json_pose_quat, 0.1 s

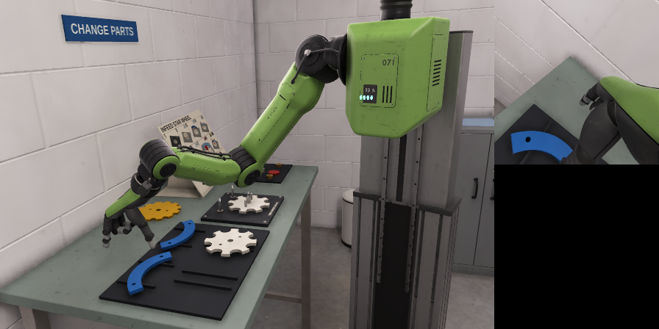R 510 -417 100, -4 3 -100, 47 -88 -5, 72, tips 15 -12 123, 15 106 124, 6 44 74, -10 40 66. Base. Camera 935 309 512, -73 -62 -29, -63 77 -5
{"arm": {"position": [0.510, -0.417, 0.100], "rotation": [0.021, -0.970, -0.243, 0.017], "gripper": 0.072, "thumb": [0.015, -0.012, 0.123], "index": [0.015, 0.106, 0.124], "middle": [0.006, 0.044, 0.074], "ring": [-0.010, 0.040, 0.066]}, "base": [0.000, 0.000, 0.000]}

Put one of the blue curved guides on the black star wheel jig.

{"arm": {"position": [0.511, -0.416, 0.093], "rotation": [0.020, -0.970, -0.243, 0.017], "ring": [-0.010, 0.039, 0.067]}}
